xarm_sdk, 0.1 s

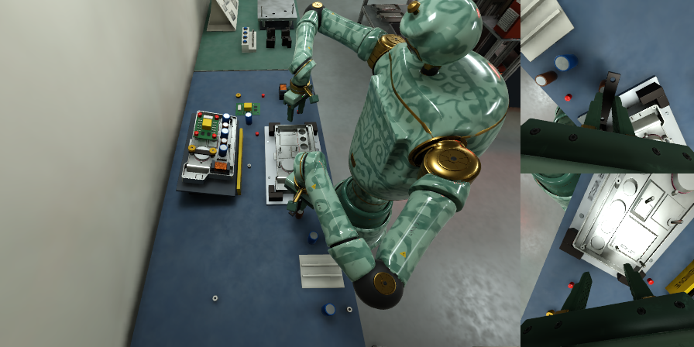R 371 -178 127, 0 1 -100, 70 71 0, 54. L 385 209 104, 0 1 -100, 71 -70 0, 17. Base. Camera 504 557 819, 1 -55 -84, -100 0 -1
right.set_servo_cartesian([370.6, -177.8, 127.2, 179.8, -0.4, 135.4])
right.set_gripper_position(416)
left.set_servo_cartesian([384.6, 209.5, 104.1, -179.9, -0.3, 45.6])
left.set_gripper_position(131)
base.move(0.0, 0.0, 0.0)

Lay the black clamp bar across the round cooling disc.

right.set_servo_cartesian([363.4, -231.4, 126.8, 180.5, -0.6, 135.4])
right.set_gripper_position(385)
left.set_servo_cartesian([389.6, 160.0, 108.6, -179.9, -0.3, 33.6])
left.set_gripper_position(60)
base.move(-0.1, 0.0, 0.0)
